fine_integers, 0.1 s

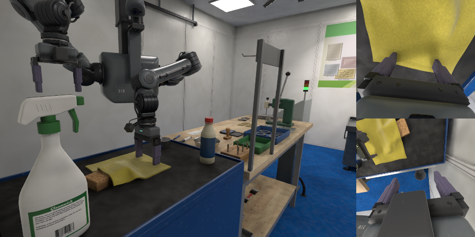R 480 -328 1234, 0 0 -100, 34 -94 0, 94. L 501 -63 976, 0 0 -100, -94 -34 0, 94. Base. Camera 1165 -277 1254, -87 45 -18, 45 89 2
47975,-32850,123391,30920,5404,19,9400,50058,-6344,97571,25694,-18037,55,9398,0,0,0

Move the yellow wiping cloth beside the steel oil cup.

47934,-32832,123375,30917,5403,11,9400,49223,-5157,97371,25710,-18049,-11,9400,-6,0,1
